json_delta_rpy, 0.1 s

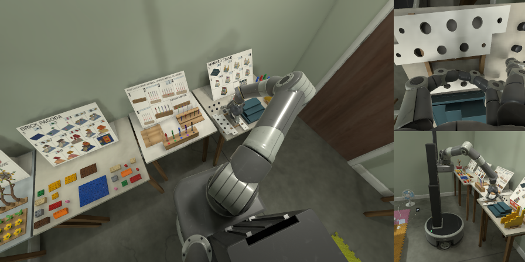R 569 -351 808, 8 0 -100, 100 2 8, 0, tips 0 -13 157, 30 108 170, 0 5 159, -30 107 170. Base. Head -20 58. Camera 5 133 1731, 50 -18 -85, -34 -94 0

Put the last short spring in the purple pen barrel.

{"arm": {"position": {"x": -0.2, "y": 0.2, "z": 3.3}}}
